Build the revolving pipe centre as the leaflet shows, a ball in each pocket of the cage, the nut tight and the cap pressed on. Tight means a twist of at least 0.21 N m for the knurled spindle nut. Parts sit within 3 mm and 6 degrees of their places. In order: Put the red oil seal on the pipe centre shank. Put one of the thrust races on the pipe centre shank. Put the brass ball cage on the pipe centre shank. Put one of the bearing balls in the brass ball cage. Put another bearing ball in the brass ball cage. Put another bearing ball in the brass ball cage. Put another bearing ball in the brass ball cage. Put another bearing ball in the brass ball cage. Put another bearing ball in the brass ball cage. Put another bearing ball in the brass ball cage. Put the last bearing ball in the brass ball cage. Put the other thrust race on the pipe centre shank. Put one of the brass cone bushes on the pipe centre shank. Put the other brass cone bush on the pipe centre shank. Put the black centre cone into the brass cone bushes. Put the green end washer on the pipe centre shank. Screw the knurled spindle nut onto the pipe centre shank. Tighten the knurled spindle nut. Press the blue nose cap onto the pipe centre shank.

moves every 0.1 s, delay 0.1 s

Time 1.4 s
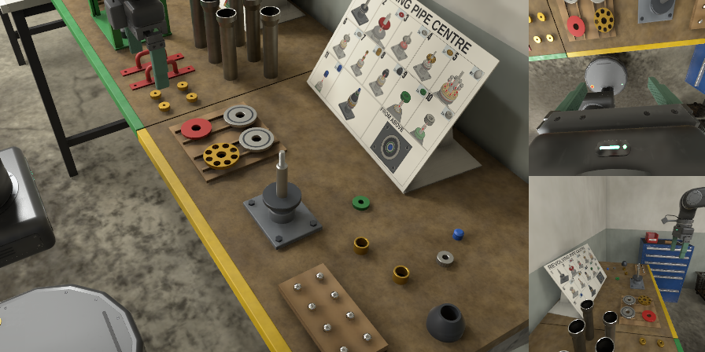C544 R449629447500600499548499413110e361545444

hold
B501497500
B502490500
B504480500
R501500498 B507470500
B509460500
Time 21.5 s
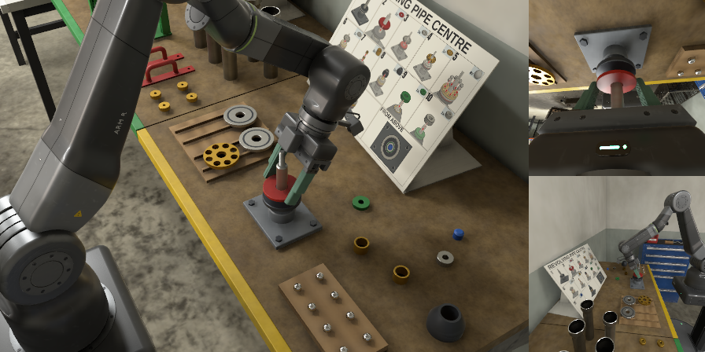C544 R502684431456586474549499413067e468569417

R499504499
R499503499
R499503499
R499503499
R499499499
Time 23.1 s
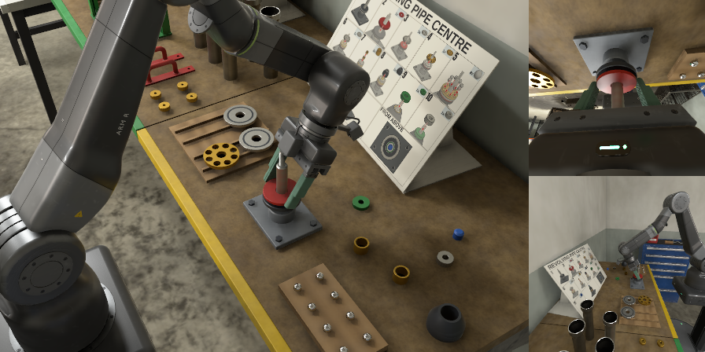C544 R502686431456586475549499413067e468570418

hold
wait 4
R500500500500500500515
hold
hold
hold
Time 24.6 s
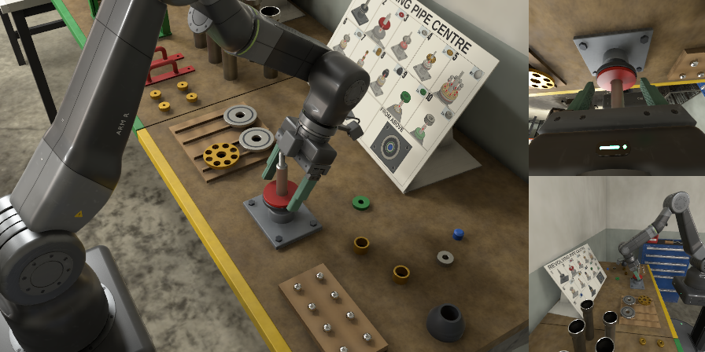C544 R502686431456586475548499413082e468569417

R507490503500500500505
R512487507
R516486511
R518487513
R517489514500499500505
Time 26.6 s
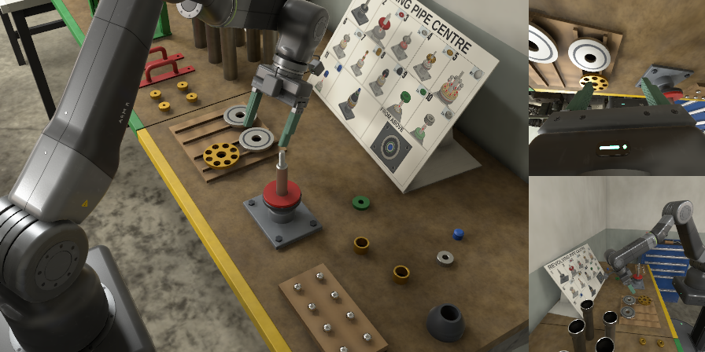C544 R494686474467586461575499434086e459583443

R488511519501500500504
R491509515
R494505511
R497502506
hold
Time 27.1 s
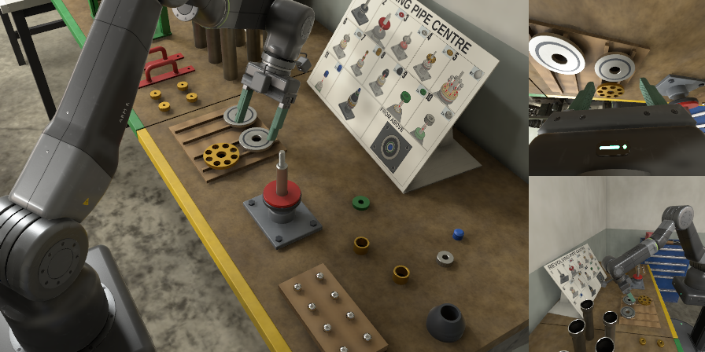C544 R489691482467586461576499434080e458587448

hold
hold
hold
R499501499
R500502499
R500504499
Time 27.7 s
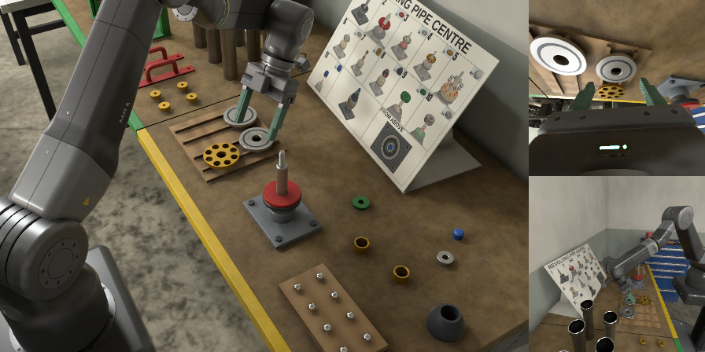C544 R489691482467586461575499434080e458587448

R500504499
R500505498
R500505498
R500505499
R500505499
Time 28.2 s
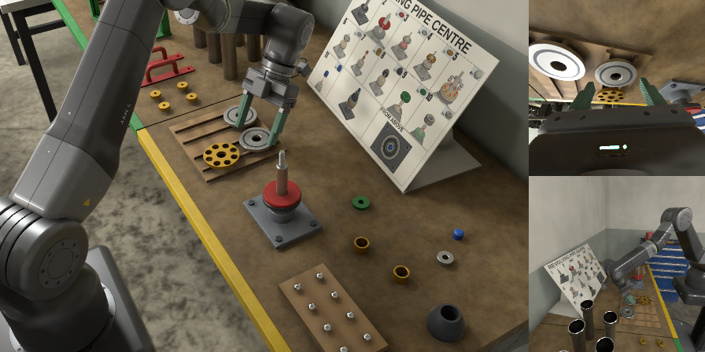C544 R490695482467586461575499434080e459589449

R500505498
R500505498
R500504499
R500504499
R500504499
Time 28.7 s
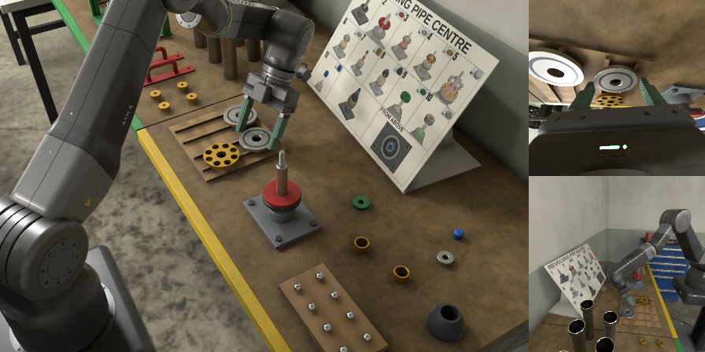C544 R490697482467586461575499434080e459590450

R500503499
hold
hold
R499499499500500500503
R498499499500500500477
hold
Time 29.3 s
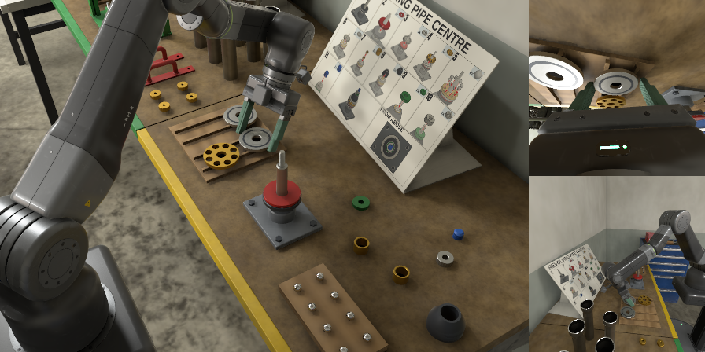C544 R490699482467586461575499434080e460591450

hold
hold
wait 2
R500493499
R500486498
R501478497
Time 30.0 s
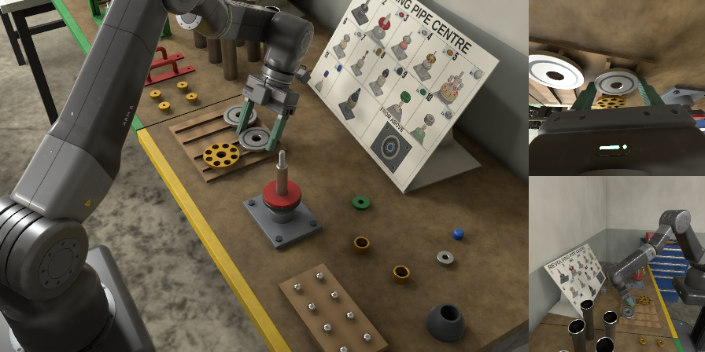C544 R490698482467586461575499434074e459590450

R502473495
R503472491
R503473487
R502474485
R502474484
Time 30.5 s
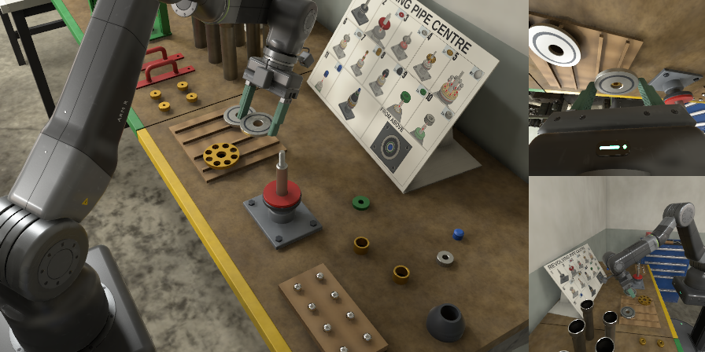C544 R491685479467586461575500434074e458583444

R503474484
R503475483
R503477481
R503478479
R502479478
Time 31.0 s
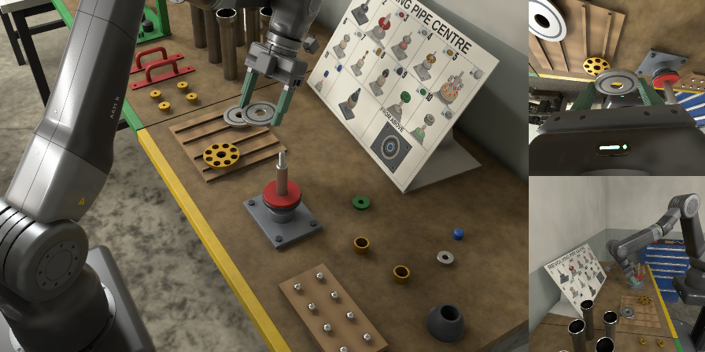C544 R493672470467586461575500434074e456574435

R501480478
R502480478
R503481477
R502481477
R501482477
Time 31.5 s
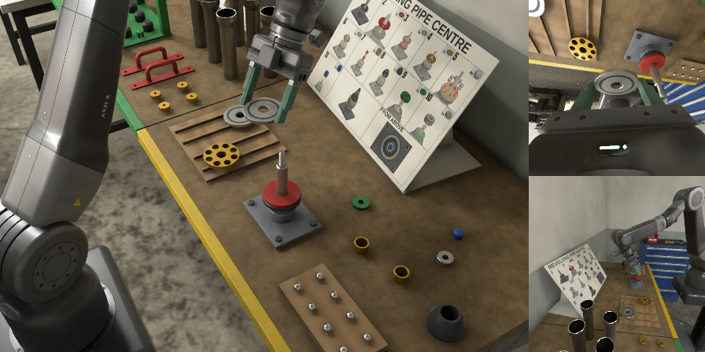C544 R494660457467586461575500434074e453565424

R504488475
R506496474
R508499473
R508498472
R507498470
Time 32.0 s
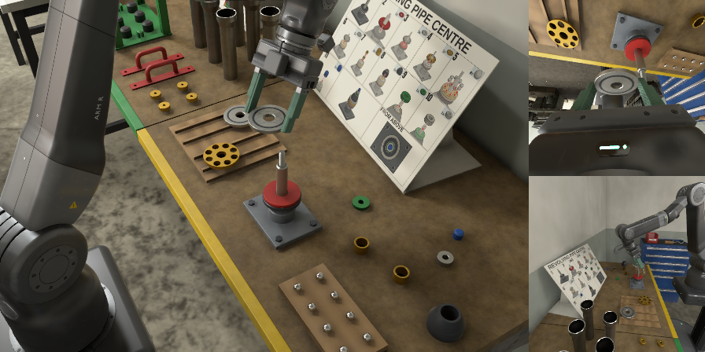C544 R497657445467586462575500434074e453561417

R507500471
R507505474
R506510479
R503513489
R500513496
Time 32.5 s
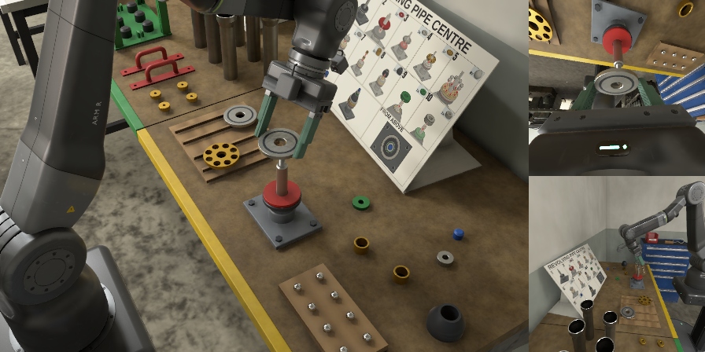C544 R502659431467586462575500434074e455560412

R499508500
hold
hold
hold
R500500500
R500502500
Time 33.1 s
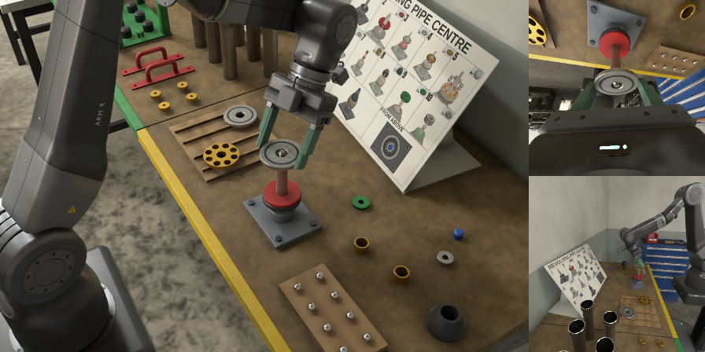C544 R502663430467586461575499434074e456561413

R500503501
R500504500
R500504500
R500504499
R499504499
